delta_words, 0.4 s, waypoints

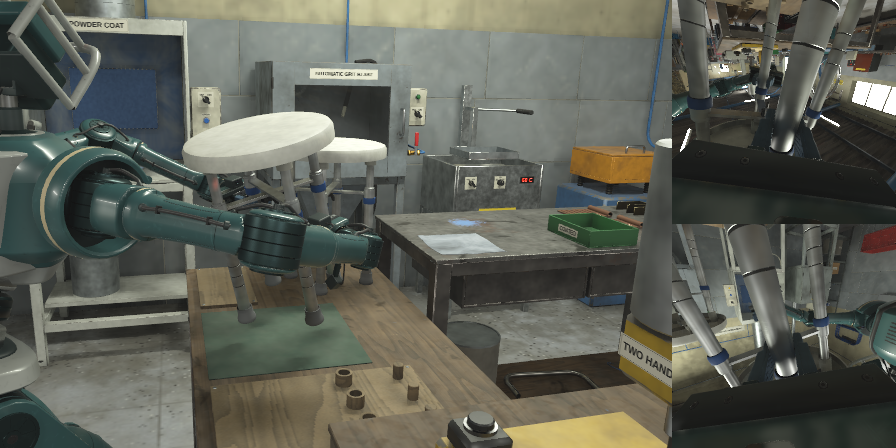R -86 318 1206, -70 0 72, -70 23 -68, 26. L -172 304 1382, 69 0 -72, 70 -23 67, 25. Base. Camera 607, 1 25 97, 100 -2 0

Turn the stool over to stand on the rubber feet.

R down 19 away 5 tipnear 7 tipleft 7 close 26 L right 2 down 28 away 7 tipnear 7 tipleft 7 close 25
